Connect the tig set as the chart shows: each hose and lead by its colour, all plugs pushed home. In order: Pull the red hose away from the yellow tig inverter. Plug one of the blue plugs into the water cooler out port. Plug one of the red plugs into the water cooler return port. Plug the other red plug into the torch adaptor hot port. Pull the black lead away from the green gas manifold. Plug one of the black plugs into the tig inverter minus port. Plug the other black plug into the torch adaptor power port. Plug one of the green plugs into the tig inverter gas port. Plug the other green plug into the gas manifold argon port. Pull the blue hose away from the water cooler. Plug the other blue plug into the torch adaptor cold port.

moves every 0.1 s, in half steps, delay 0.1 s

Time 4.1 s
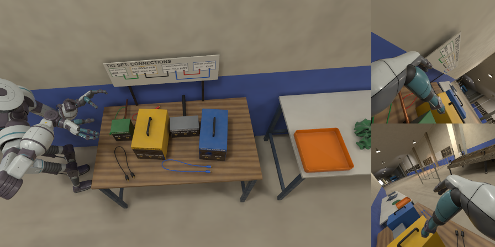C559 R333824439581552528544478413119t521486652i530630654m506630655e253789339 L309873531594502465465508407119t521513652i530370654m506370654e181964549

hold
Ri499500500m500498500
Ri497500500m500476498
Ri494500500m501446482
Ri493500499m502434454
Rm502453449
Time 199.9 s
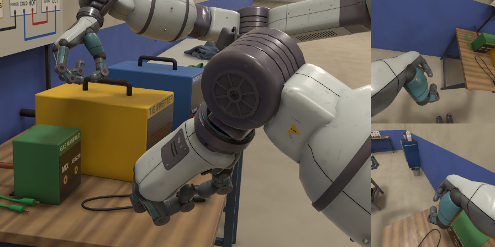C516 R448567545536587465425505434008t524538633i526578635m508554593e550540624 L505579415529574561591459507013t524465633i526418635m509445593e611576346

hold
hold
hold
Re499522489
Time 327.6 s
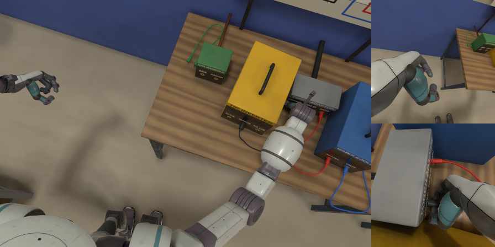C574 R641836367474573563573558464010t522537632i527580635m509556578e571789246 L378780353556574463495459409013t524465633i526418635m509445593e295777257

Rt502493501i498506500m500498509
R500498500t502497501i498503501m500498509
Rm500500507
Rm500501505
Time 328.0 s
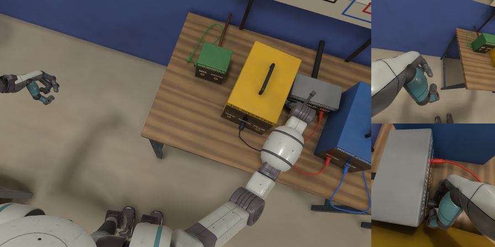C574 R641836367474573563573558464019t523530633i525586635m509553588e571789246 L378780353556574464495459409013t524465633i526418635m509445593e295777257

Rm500501505
Rm500501505
hold
R501496494m500501504 Lt500503500i500497500
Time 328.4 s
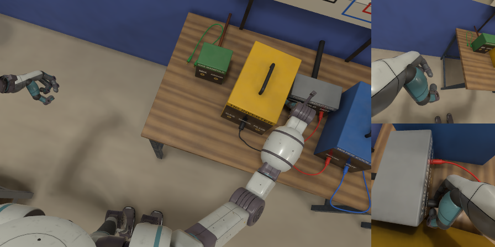C574 R641836367474573563573557464019t524531633i525586635m509554592e571789246 L377780353556574464495459409013t524465633i526418635m509445593e295777257

R503480472 Lt500507500i499493500
R506460450500496500500 L500502502t500510500i499491500
R503440435498488500500m500500499 L493510503502504500500t499511504i498490504
R493428433498478500500m500500498 L487520506504508503500t496511510i497490509
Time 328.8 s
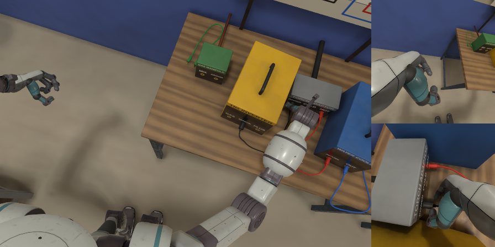C574 R642830360473573563574557465019t524531633i525586635m509555595e573790241 L377781354556574463494459409025t524474634i525410636m509445593e295777257

R485424440496468499500 L482530509506510503500t496510515i497493513
R479428449496462499500 L479534512506512503500t498509514i498491514
R478430455496460499500 L479536512506512503500t502510510
R478434459496462499500e533472456 L479534512507512504500t502508504i500491504
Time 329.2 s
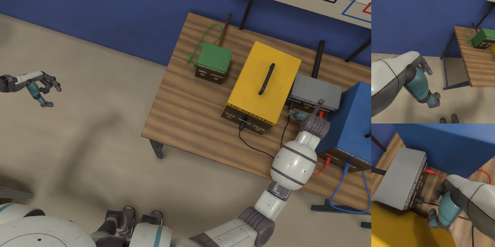C574 R638815347462575554581555481019t524531633i525586635m509555594e579788228 L373787355552577462488462408046t521487651i521397653m509445593e295778256

R475434462498462498500 L479532512507512504500t502505501
R470436466498460498500 L479528512507512504500t500503500
R465438471498460498500 L479526512507512504500
R459438480498462498500 L477522514508512502500t499501500
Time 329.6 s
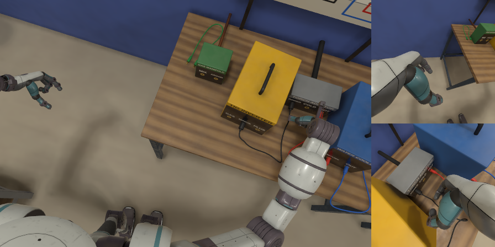C574 R632802339451577540585552503019t524531633i525586635m509555594e585783219 L369793358546580461480467408056t523494653i521390654m509445593e295778255

R452440486501462496500 L475518513510514502500t499500500
R444440493503462496500 L473514513510514502500
R437440500505462495500 L471508515512514502500
R429442508507462495500 L471504515512514502500
